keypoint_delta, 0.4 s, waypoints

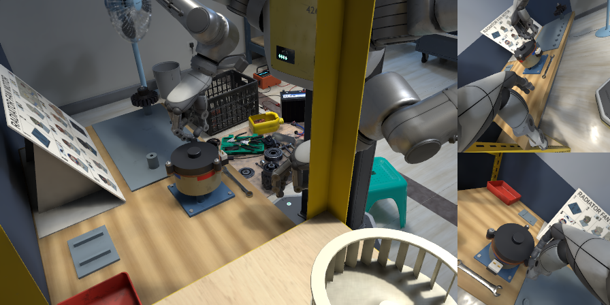R -120 442 722, 1 100 0, -82 1 -57, 0, tips 18 41 123, 19 60 124, 7 49 67, -11 46 60. L 124 485 557, 0 100 0, 98 0 -21, 104, tips 9 10 133, 26 -112 134, 7 -112 135, -11 -43 71. Base. Camera 553, -5 56 82, 100 8 0

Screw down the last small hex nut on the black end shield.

R501502500502500496497499506t500508497i501494497m500500500r500500500 L500500500495501500504501498t500500501i500500500m500499500r500500500 B500500500
